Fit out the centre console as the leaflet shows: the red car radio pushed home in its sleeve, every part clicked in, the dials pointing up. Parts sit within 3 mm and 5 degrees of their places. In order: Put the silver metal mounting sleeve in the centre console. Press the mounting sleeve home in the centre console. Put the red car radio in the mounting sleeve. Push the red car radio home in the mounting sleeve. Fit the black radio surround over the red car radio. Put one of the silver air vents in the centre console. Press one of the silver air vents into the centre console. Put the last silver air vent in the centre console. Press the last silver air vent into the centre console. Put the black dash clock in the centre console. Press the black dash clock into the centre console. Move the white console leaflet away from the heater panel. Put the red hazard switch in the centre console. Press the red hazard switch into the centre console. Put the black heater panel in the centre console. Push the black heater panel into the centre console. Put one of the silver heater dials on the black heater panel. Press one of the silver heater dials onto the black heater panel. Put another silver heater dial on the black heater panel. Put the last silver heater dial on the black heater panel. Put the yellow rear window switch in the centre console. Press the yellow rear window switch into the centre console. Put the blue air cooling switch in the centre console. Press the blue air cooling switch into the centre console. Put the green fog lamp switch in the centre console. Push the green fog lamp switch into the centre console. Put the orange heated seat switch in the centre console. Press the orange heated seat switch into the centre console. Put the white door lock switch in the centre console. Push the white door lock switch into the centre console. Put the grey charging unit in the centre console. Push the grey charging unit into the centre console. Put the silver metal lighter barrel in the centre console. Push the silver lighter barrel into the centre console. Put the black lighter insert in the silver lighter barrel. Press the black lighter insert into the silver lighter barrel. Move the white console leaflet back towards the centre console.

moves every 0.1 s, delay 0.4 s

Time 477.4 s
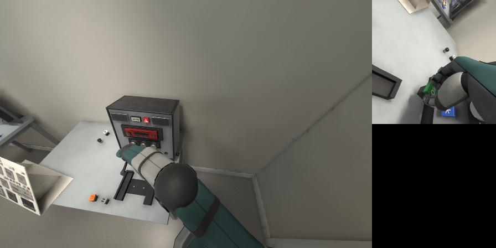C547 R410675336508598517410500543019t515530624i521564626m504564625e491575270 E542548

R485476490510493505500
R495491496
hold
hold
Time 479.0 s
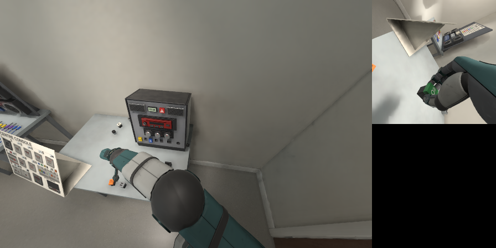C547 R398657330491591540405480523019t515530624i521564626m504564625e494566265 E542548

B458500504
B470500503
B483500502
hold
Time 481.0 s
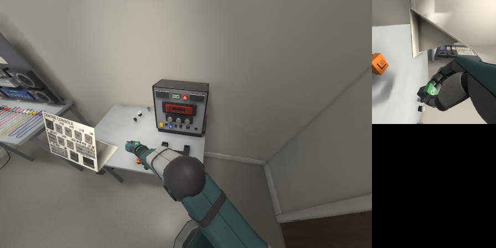C547 R419669359492562578402482505019t514530624i521563625m505564625e495575275 E542548

R545506537521505492500
R539505530517505494500
R531504522512505496500
R520503517508503498500
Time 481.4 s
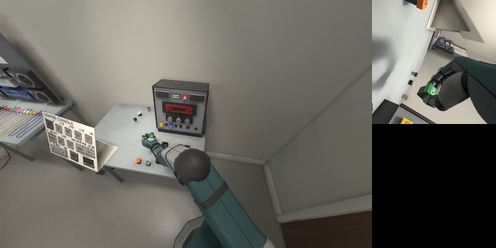C547 R439670376500531595400491503019t514530624i521563625m505564625e500581283 E542548

R512504514504502499500
R506503511501502499500
R503502508
R501501506
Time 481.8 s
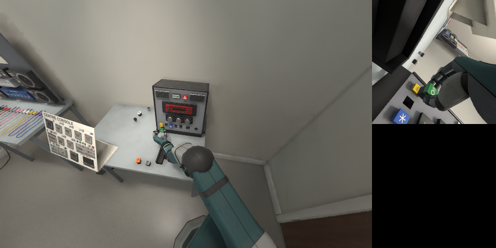C547 R454671388508509599400498509019t514530624i521563625m505564625e505589291 E542548

R501501504
hold
R500500501
R500500500
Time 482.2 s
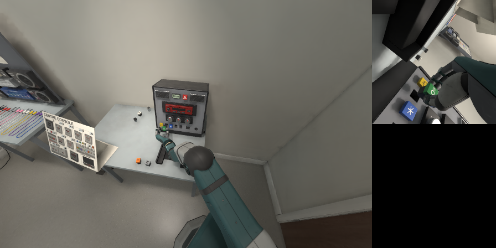C547 R456672392511507599401499511019t514530624i521563625m505564625e506593293 E542548

hold
Rt503520494i499487495
R500499501499500501500
R500499503497500501500
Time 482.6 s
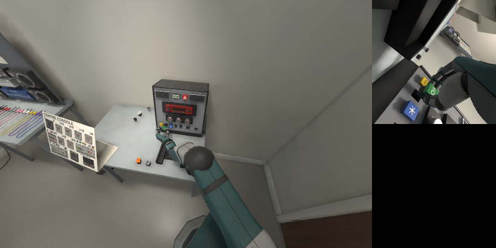C547 R456673393511507599401499511019t514530624i521563625m505564625e506594294 E542548

R500499503495501501500
R500499502494501501500
R500499502495501502500
R500499503495501502500
R500499503495501501500
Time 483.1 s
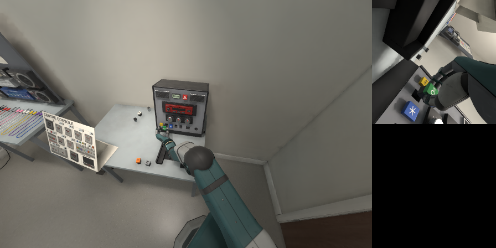C547 R456672394511509599401498511019t515530624i520563625m505564625e506593294 E542548

R500499502495501501500
R500499502496501501500
R500500503
R500501504
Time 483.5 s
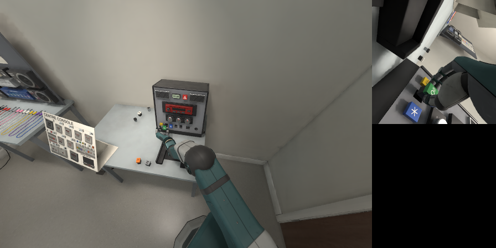C547 R456673395512517598401497512019t515530624i520563625m505564625e507591293 E542548

R501501504499500500500
R501501503
R501500502500500500500
R502501502
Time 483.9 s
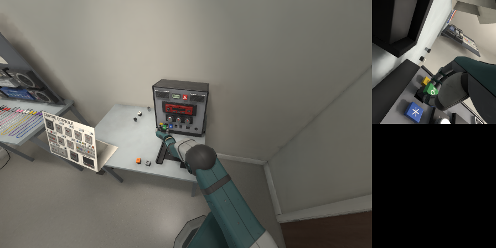C547 R456673396512522597401497514019t515530624i520563625m505564625e507590293 E542548

R503500501i500487496m500495498
R504499501
R503499502500501500500
hold
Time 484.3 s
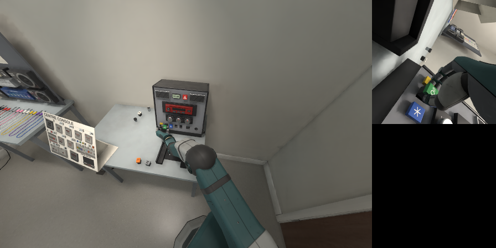C547 R456673397513523597401497514018t515530624i520563625m505564624e507591294 E542548

R501499501501500500500
R500498502
R500498502502500500500
R500499502503500500500
